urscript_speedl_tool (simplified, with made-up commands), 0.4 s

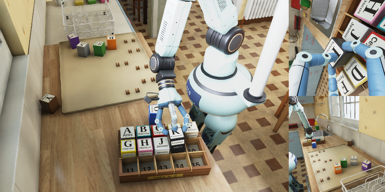R 107 650 523, 16 54 -82, 4 83 56, 29, tips 0 -8 136, 30 3 144, -31 4 144. Base. Camera 764, 0 68 73, 100 0 0

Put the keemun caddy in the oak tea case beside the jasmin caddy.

speedl(in_tool([-0.003, 0.005, 0.006, -0.03, 0.02, -0.03]), a=5)
rq_move(228)
set_thumb([0.000, 0.000, 0.000])
set_index([0.000, 0.000, 0.000])
set_middle([0.000, 0.000, 0.000])
set_base([0.000, 0.000, 0.000])
